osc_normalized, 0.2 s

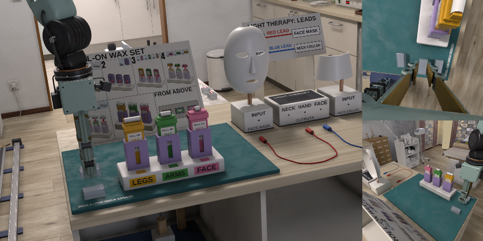R 501 -456 68, 1 0 -100, 0 -100 0, 26. Camera 445 -1718 609, 22 92 -33, 96 -27 -8

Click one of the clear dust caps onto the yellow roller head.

[0.037, -0.005, 0.274, 0.000, 0.000, 0.000, 0.82]
